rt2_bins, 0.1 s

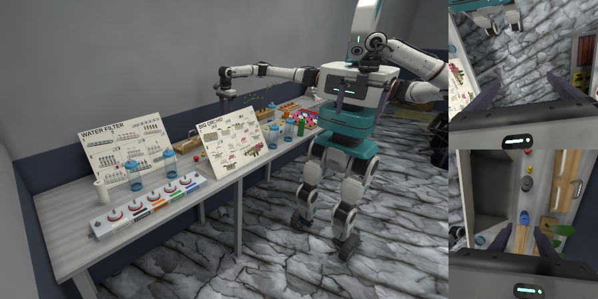R 440 -545 1004, -1 0 -100, 1 -100 0, 60. L 406 170 1186, 0 0 -100, 0 100 0, 128. Base. Camera 1343 483 1516, -57 -67 -48, -75 66 -2

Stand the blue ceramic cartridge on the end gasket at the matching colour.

0 129 127 115 128 128 128 135 128 128 128 128 128 128 0 128 128 128
